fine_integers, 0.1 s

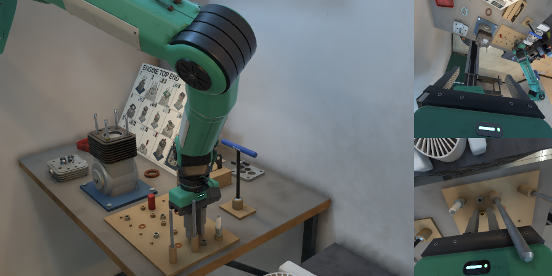R 333 -432 19, 0 0 -100, -97 24 0, 20. L 603 -61 558, -55 -7 -83, -1 -100 9, 110. Base. Camera -347 -987 610, 74 56 -38, 60 -80 -1
33296,-43197,1947,19316,-24773,-46,1997,60337,-6067,55841,29298,-555,-8803,11000,0,0,0

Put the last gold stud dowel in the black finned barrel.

33336,-43195,1935,19315,-24771,-69,797,60343,-6062,55846,29298,-554,-8803,11000,5,8,1
